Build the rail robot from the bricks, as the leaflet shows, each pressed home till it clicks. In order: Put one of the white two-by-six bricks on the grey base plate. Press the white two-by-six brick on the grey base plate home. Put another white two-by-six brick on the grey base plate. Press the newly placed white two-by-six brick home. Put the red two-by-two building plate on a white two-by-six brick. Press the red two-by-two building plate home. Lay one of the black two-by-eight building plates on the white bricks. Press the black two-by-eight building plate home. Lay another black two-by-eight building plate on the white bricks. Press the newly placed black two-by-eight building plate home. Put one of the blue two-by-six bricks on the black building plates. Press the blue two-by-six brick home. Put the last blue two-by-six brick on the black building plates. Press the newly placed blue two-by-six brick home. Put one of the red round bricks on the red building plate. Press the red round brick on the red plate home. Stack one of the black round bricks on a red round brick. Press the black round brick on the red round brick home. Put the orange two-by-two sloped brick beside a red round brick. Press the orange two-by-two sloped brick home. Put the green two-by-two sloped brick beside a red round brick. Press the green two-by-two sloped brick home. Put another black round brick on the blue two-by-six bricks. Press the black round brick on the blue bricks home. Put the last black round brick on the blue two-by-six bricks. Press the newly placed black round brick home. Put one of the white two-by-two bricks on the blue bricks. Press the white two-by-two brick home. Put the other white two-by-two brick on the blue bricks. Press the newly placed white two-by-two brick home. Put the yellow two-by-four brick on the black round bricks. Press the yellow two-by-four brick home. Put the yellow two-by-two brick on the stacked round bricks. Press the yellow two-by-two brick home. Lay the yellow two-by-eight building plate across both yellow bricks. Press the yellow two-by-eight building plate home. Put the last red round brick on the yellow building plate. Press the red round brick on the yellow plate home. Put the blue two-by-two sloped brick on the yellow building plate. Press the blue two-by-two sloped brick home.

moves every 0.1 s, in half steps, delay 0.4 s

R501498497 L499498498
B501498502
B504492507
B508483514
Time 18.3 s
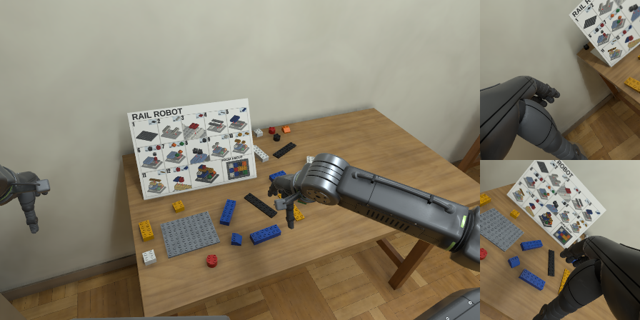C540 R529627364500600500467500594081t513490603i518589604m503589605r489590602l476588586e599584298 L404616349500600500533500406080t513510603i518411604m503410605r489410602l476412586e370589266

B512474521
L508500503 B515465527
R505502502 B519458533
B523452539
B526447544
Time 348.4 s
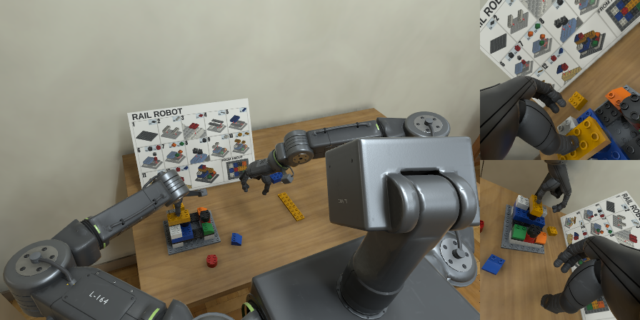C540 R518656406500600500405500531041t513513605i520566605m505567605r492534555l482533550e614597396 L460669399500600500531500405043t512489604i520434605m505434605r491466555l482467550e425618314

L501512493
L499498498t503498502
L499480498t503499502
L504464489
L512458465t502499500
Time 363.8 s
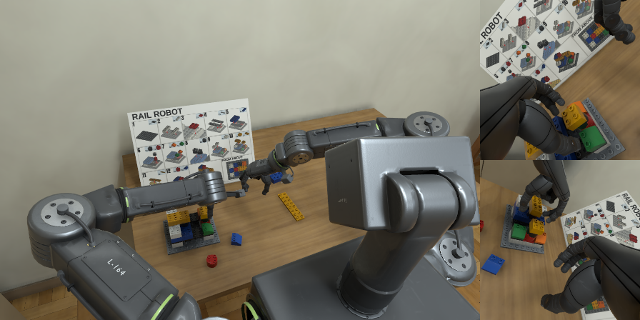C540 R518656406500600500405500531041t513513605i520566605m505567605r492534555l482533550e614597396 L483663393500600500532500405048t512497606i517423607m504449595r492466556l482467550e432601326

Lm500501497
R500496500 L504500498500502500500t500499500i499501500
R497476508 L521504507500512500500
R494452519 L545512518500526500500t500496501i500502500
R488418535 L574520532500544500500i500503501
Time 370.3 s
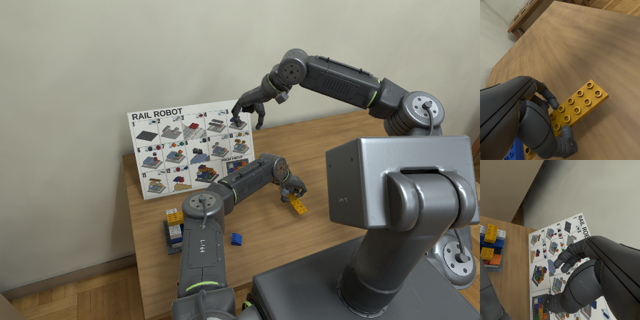C540 R511611425500600499405500530041t513513605i520566605m505567605r492534555l482533550e601583394 L553685425500600500409500458016t515480592i516441591m505463553r492466548l482466543e485631359

L485466492500494500500t501486494i500512495
L467456488499484498500t501488494i500511496
L446458482497474499500t501489495i501509497r500499500
L434462480496468497500t500490496
L428466478495464498500t500491496i501508497r500499500
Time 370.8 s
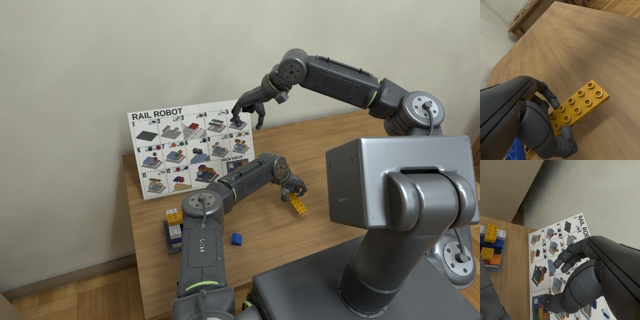C540 R511611426500600499405500530041t513513605i520566605m505567605r492534555l482533550e601583394 L552683424500600500409500457016t515480591i515441591m505462553r492465547l482465543e484629359

L429466480495464498500e429462480
L427466481495464498500t500492496i501507497e432460476
L427464481495464498500t500492497
L427462479495464498500i501507498
L426464477495464498500
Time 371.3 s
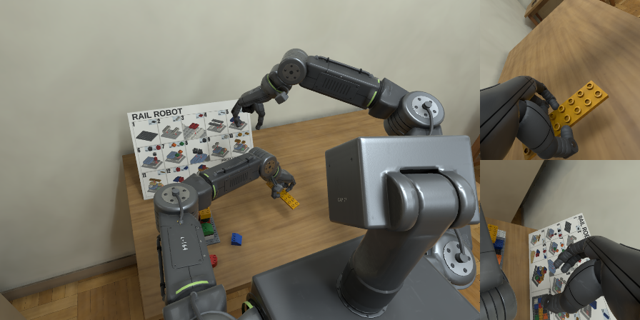C540 R510611425500600499405500530041t513513605i520566605m505567605r492534555l482533550e601583394 L540675421501600498421500439016t515481591i514441591m505462553r492464547l482465543e468622356

L424468473493464499500
L425468475493464499500
L426466477495464498500e451470464
L424466478496464500500t500493497e451468460
L423468476496464500500e456470462
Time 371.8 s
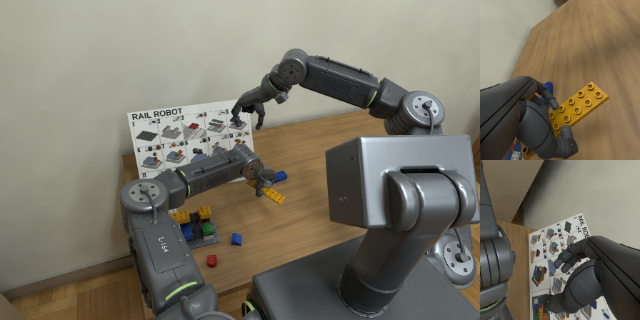C540 R510611425500600499405500530041t513513605i520566605m505567605r492534555l482533550e601583394 L524668416503600495440498420016t515480591i514441591m505462553r492464547l482465543e454614349

L422472474496464500500
L424476473495464498500
L424484473495464498500
L423490472495462498500
L422498470497462499500
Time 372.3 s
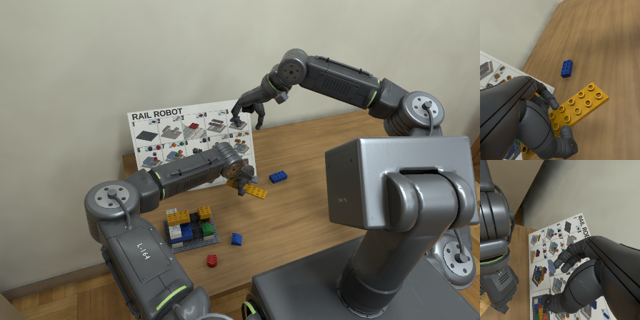C540 R510611425500600499405500530041t513513605i520566605m505567605r492534555l482533550e601583394 L508661412506600493463496407016t515480590i514441591m505462553r492464547l482465543e443608340

L421502468497462499500e461494450
L419506464497464499500
L420510462497464499500
L422516461497464499500
L422520461497464499500
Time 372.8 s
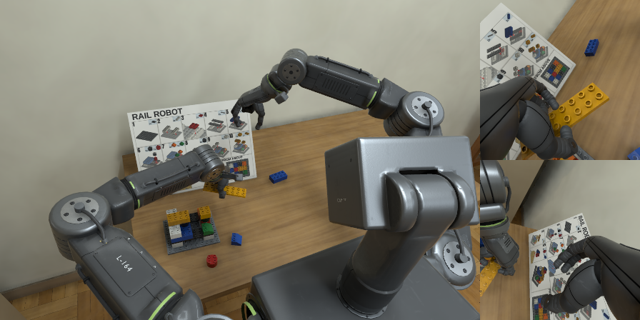C540 R510611425500600499405500530041t513513605i520566605m505567605r492534555l482533550e601583394 L492660406509599493489494401016t515480590i514441591m505462553r492464547l482465543e434607330

L427518463499466498500
L435518468499468498500t499493498i501507497
L453524474499476498500e484510468
L470530481497484499500e491508482
L486528489
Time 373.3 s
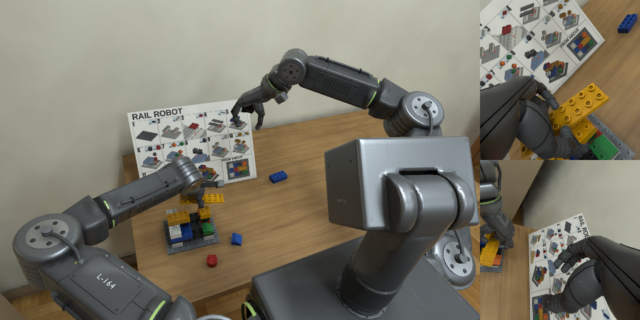C540 R510611425500600499405500530041t513513605i520566605m505567605r492534555l482533550e601583394 L476663398513599495515493401016t515480590i514441591m505462553r492464547l482465543e427608318

L496522496
hold
hold
L502500499
hold
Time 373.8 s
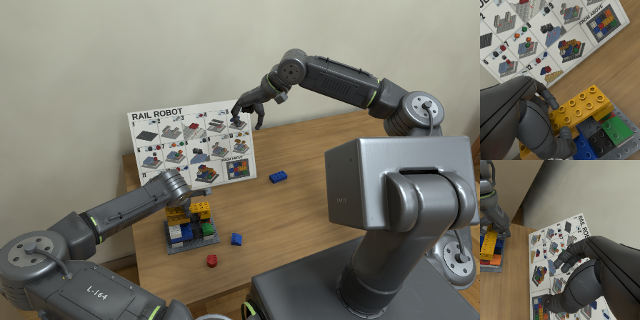C540 R510611425500600499405500530041t513513605i520566605m505567605r492534555l482533550e601583394 L469668395514599495527492404016t514481591i514441591m505462553r492464547l482465543e425610313

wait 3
L504500498
hold
hold
L502498499
hold
hold
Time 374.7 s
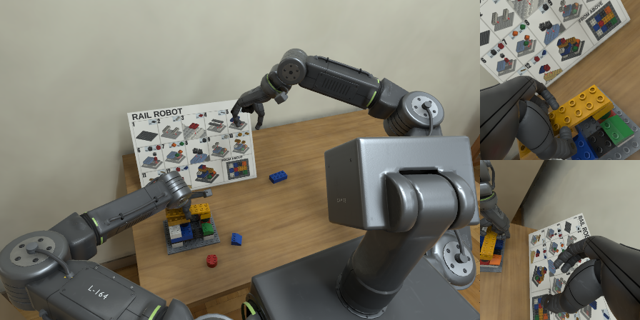C540 R510611425500600500405500530041t513513605i520566605m505567605r492534555l482533550e601583394 L469669395514599495527491404016t514481591i514441591m505462553r492464547l482465543e425611314

L502504499502498495500
L500508500505498488500
L500512500504496482500
L501512502506496481500
L501510502
L503506501503500492500
L502502499501500497500
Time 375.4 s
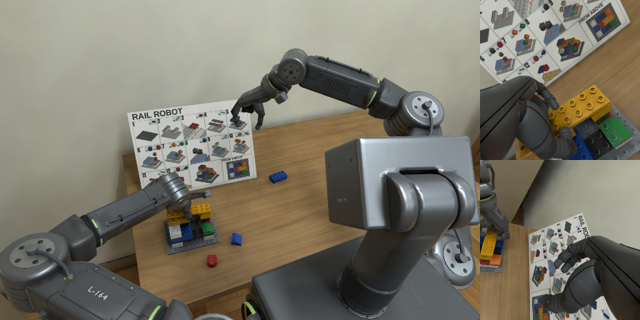C540 R510611425500600500405500530041t513513605i520566605m505567605r492534555l482533550e601583394 L469670395519598497527492404016t514481591i514441591m505462553r492464547l482465543e424612312

L502500499
L501500497
L500500496
hold
L500502496
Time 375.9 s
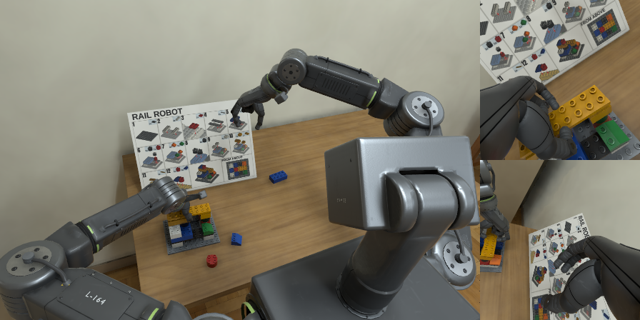C540 R510611425500600500405500530041t513513605i520566605m505567605r492534555l482533550e601583394 L470672396525597499528492404016t514481591i514441591m505462553r492464547l482465543e424614311

L502502495
hold
L504500498
hold
L503500501
L502500504
L501502502
L500504500
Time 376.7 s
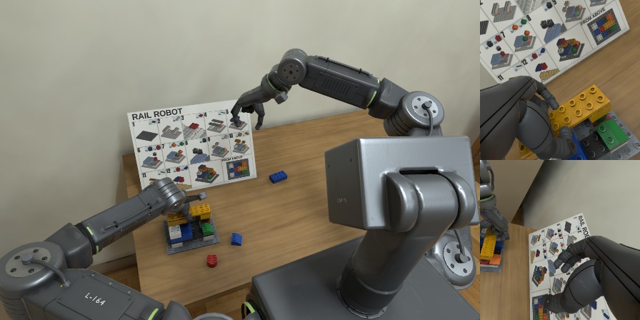C540 R510611425500600500405500530041t513513605i520566605m505567605r492534555l482533550e601583394 L470672395525597499528492404016t514481591i514441591m505462553r492464547l482465543e423614311

L501506497
L501510497
hold
hold
hold
L501502497t500495499i501505499
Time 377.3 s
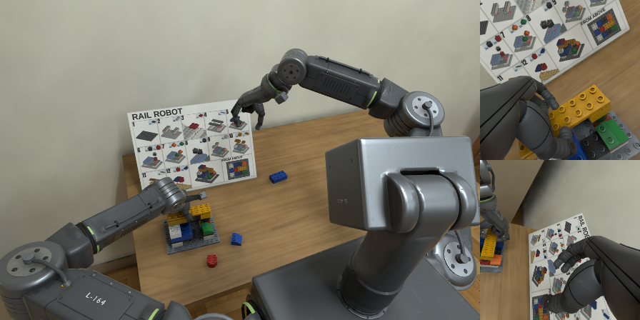C540 R510611425500600500405500530041t513513605i520566605m505567605r492534555l482533550e601583394 L470672395525597499528492404016t514481590i514441591m505462553r492464547l482465543e423614311

L499498498t500498500i500502500
Lt500501500i500499500
Lt500502500
Lt500503500i500498500
L502496499t499503500i499498500
L502482499t499505500i499495500m500500501r500500501l500500501
L499468503m500501505r500501504l500501503
L485468523508498507500i499497500m500500505r500501503l500501502
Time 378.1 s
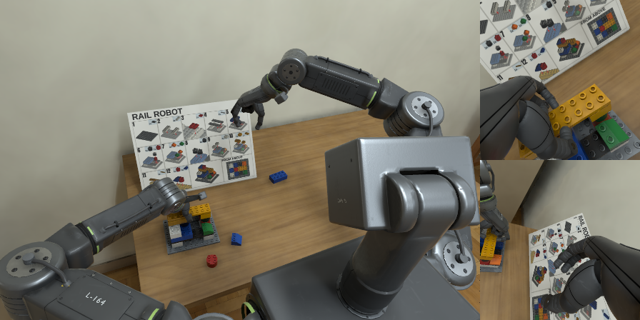C540 R510611425500600500405500530041t513513605i520566605m505567605r492534555l482533550e601583394 L469672395525597499528492404018t515482590i514440590m505462553r492464547l482465543e423614311

L472480546514496511500i500498501m500500505r500501505l500501504e506494517
L473492545514496511500i500499501m500500505r500501504e506498517
L485502528r500501504l501501503e504500512
L495506507r500500502l501501502
L499510498m500500501l500500501
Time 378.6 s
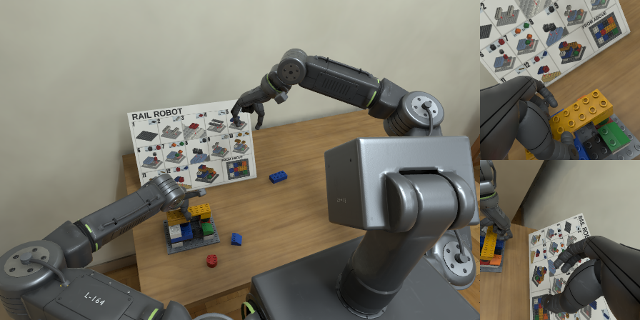C540 R510611425500600500405500530041t513513605i520566605m505567605r492534555l482533550e601583394 L468668397523597501528494404026t514487590i513435591m505463557r492465550l482466546e424613312

L500518496r500500501l500500501
L500526496
L500534496t501500500
L501542497
L502540499
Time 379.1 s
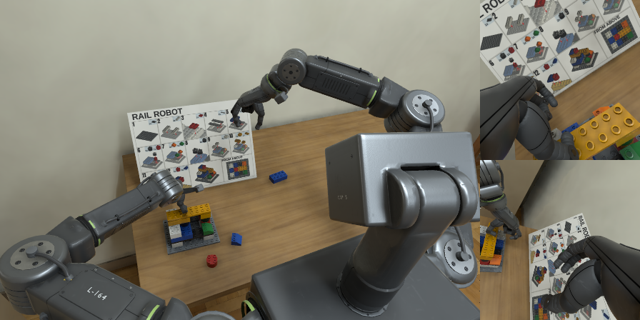C540 R510611425500600500405500530041t513513605i520566605m505567605r492534555l482533550e601582394 L465669402520598506530500405026t514487590i513434591m505463562r492466555l482467549e424613313

L503538501t500503502
L504520503t500505502
L505500502t499506503
L507494496t498506503
L510492488t498505502
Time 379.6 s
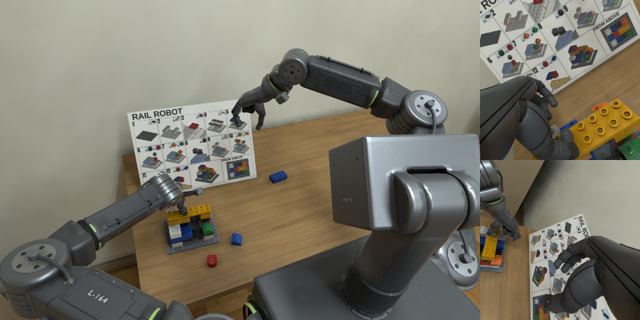C540 R511611424500600500405500530041t513513605i520566605m505567605r492534555l482533550e601582394 L465671402520598506530500405023t515484589i513434591m505463562r492466556l482467550e424614313

L510494479t498504502
L508498480t498504501
L504512487
L502526495t500501500e499506503
L501536497
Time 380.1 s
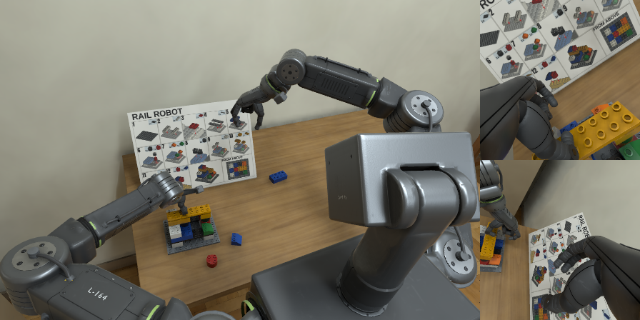C540 R510612426500600499405500530041t513513605i520566605m505567605r492534555l482533550e601582394 L465670402520598505530499405026t513488591i513434591m505463562r492466556l482467550e424614313

L501542497
L501540497t500500501
L502536499t500500501
L503520501t500501501
L503502501
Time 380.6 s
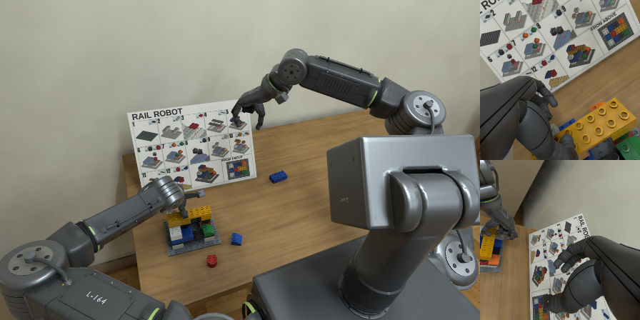C540 R511611425500600500405500530041t513513605i520566605m505567605r492534555l482533550e601583394 L466671400520598506530500405027t513489591i513434591m505463562r492466556l482467550e424614312

L504480496
L509464487t500502501
L516460465
L521468444t500499500
L520484438e489492465
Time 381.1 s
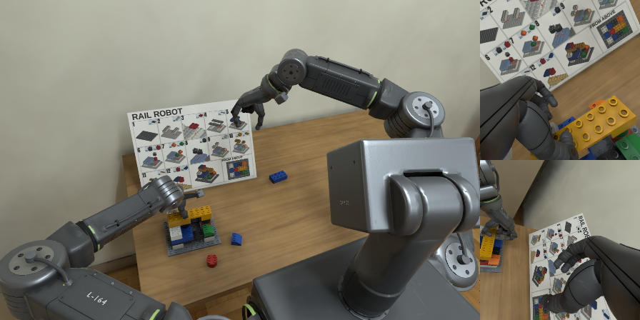C540 R510611426500600499405500530041t513513605i520566605m505567605r492534555l482533550e601583394 L466671400521598504530498404026t513487590i513434591m505463562r492466556l482467550e424614312

L519492444
L512496462
hold
hold
hold
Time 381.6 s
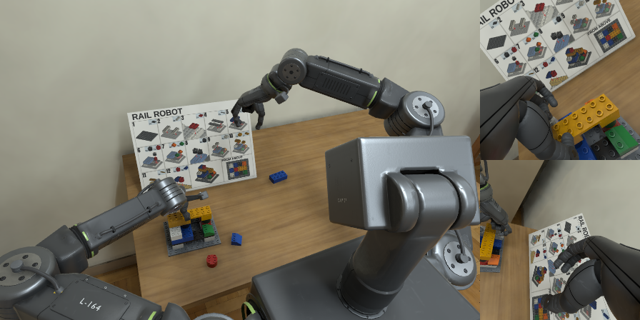C540 R510611425500600500405500530041t513513605i520566605m505567605r492534555l482533550e601583394 L469665391520598507530500405026t513488591i513434591m505463562r492466556l482467550e422612305

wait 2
Lt500501503i500497505m500500504
Lt501507509i501490511m499496519
Lt501515512i502482512m499476537
Lt501520509i504482507m500456537
Lt501516504i503490502m502456523
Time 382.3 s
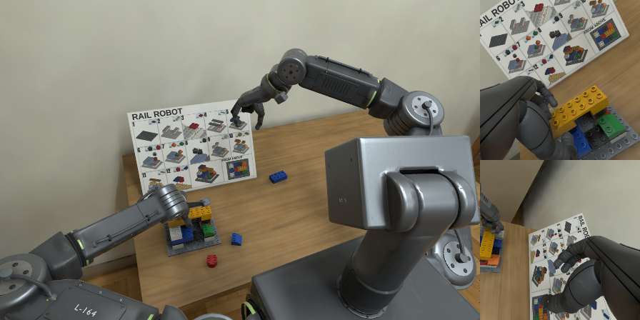C540 R510611425500600500405500530041t513513605i520566605m505567605r492534555l482533550e601583394 L470665388520598506530500405026t513487591i513434592m505463562r492466556l482467550e421612304

Lt499509500i503499501m501472507
Lt498503499i503499500m501485500
hold
L503498496501502502500t499499500i502500500m500497499
L506496490501514502500
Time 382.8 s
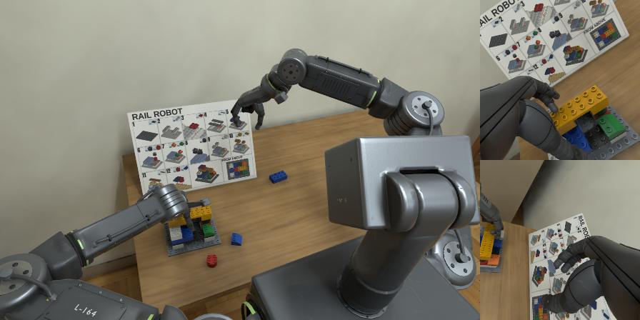C540 R510611425500600500405500530041t513513605i520566605m505567605r492534555l482533550e601583394 L470665388520598506530500405080t515509604i517412604m505421606r492466556l482467550e421612304

L512490483502528504500t500495501i500505501m500503500
L518484473501548506500t500494502i500503501m500502501
L523478466502562508500t500487502i500506501m500505501r500500499l500500499
L525474461502572508500t500494500i500505500m500505500r499500500l500500501
L523474457504576507500t500498500i500506500m500507500r499500500
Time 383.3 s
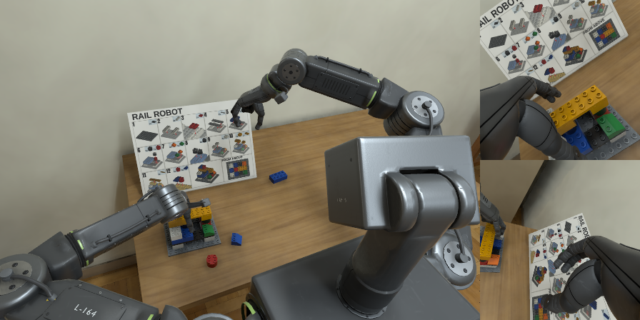C540 R510611425500600499405500530041t513513605i520566605m505567605r492534555l482533550e601583394 L471665387519598506526500403080t513509603i520412605m506412605r492466556l482467550e421612302

L525472456504576507500t500500499m500504500r500500501l500500501
L526472458504576507500t500498500i500503500m500506500e499486485
L529478459503576510500t500493500i500503500
L530488462503578510500t500497500i500503500m500505500
L530504467504578507500t500497500i500503500m500505500r500500499
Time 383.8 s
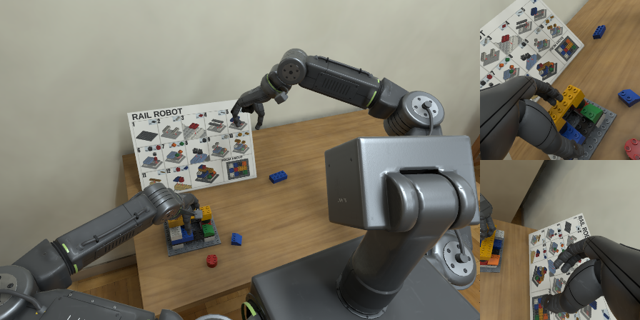C540 R510611425500600499405500530041t513513605i520566605m505567605r492534555l482533550e601583394 L475661380515599499480502402067t513500605i520421606m506420605r491466556l482467550e420610296

L531522473504578507500t500498500i500503500m500505500
L532546479504576504500i500503500m500504500
L536564486507576505500t500498500i500504500
L534580492506576504500t500497500e513536561
L533584495508574503500e515534562
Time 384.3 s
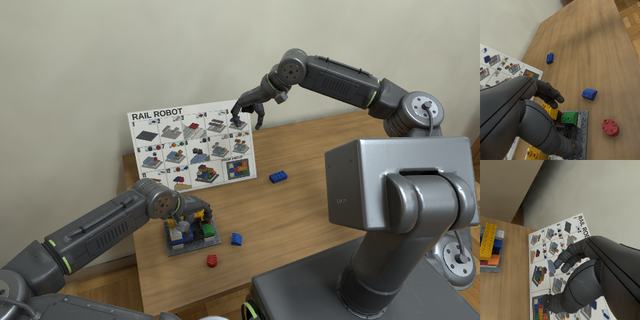C540 R510611425500600500405500530041t513513605i520566605m505567605r492534555l482533550e601583394 L480658372506600496432501427056t513495605i520426606m506427605r492466556l482467550e420610297

Re496506502 L527574495506564504500t500495499i500502499m500504499l501500499e517534556
L520558495506548504500t500487498i499506499m500508498r500500498l501500498e514528540
L513534495505530502500t500500499i500501500m500501500r500500501l501500500
L507516496503514501500t500504500i500499500m500497500r500500501
Lm500495501l500500501
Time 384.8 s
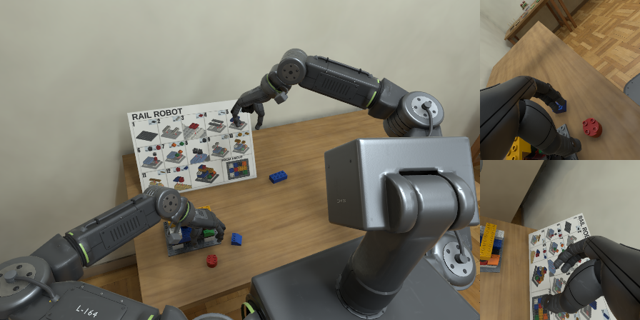C540 R510611425500600500405500530041t513513605i520566605m505567605r492534555l482533550e601584393 L486673370501600498404501473049t513492605i520430606m506430605r492466555l482467550e422617308

L502500499
Li500499500
hold
L501506497
L501520497
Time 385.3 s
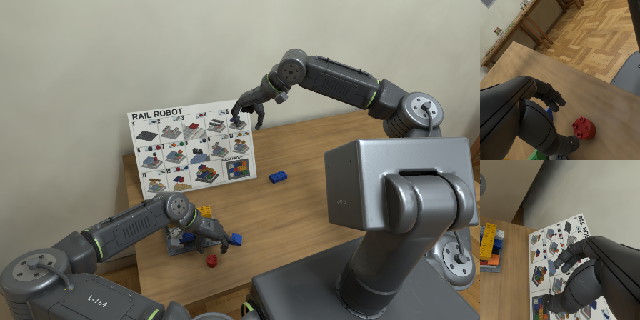C540 R510611425500600500405500530041t513513605i520566605m505567605r492534555l482533550e601584394 L488679370500600500400500491047t513491604i520431605m506431605r492466556l482467550e424619311

L502534495
L502542495
L502544495
L500540496
L500532496t500494500i500505500m500505500
L500520496
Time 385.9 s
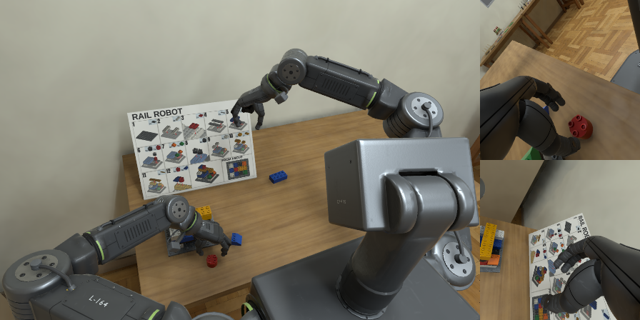C540 R510611425500600500405500530041t513513605i520566605m505567605r492534555l482533550e601584394 L488684369500600500400500491048t513491604i520431605m506431605r492466556l482467550e424621311

L501510497i500505500m500505500
Lt500496500i500505500m500505500
Lt500496500i500504500m500505500
Li500504500m500505500
L501492497t500496500i500504500m500505500
